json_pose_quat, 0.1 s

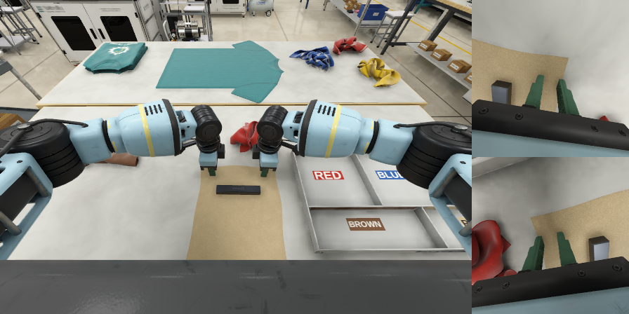R 515 -95 836, 0 0 -100, -100 2 0, 24. L 518 79 836, 0 0 -100, 100 -1 0, 24. Base. Head 0 52. Camera 161 0 1360, 62 0 -79, 0 -100 0
{"right": {"position": [0.515, -0.095, 0.836], "rotation": [0.000, 0.699, -0.716, -0.002], "gripper": 0.024}, "left": {"position": [0.518, 0.079, 0.836], "rotation": [0.000, -0.712, -0.702, -0.001], "gripper": 0.024}, "base": [0.000, 0.000, 0.000], "head": [0.000, 0.908]}

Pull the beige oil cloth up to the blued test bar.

{"right": {"position": [0.515, -0.095, 0.833], "rotation": [-0.001, 0.698, -0.716, -0.002]}, "left": {"position": [0.518, 0.079, 0.833]}, "head": [-0.001, 0.907]}
